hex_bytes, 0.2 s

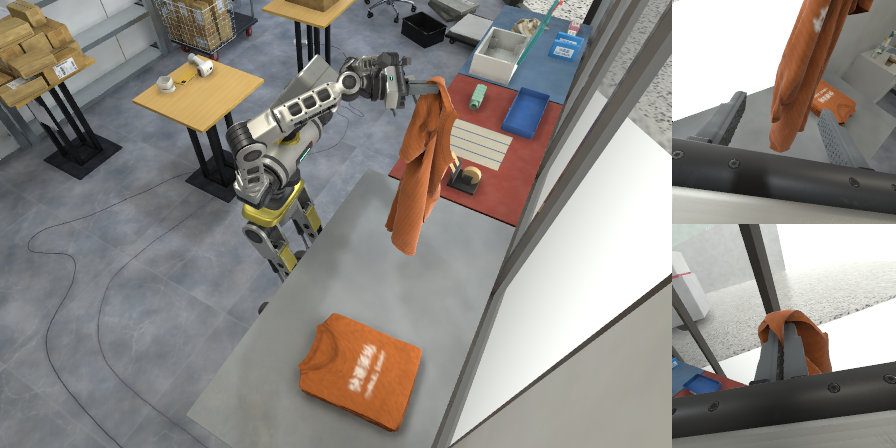R 244 603 881, 100 0 -1, -1 0 -100, 3. L 248 871 1142, 26 30 -92, -96 0 -27, 77. Base. Camera 1391, 1 80 60, 100 -1 0

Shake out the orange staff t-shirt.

85C8237FB7207FE80FF4A66B80C8867E280C8044D7800800800
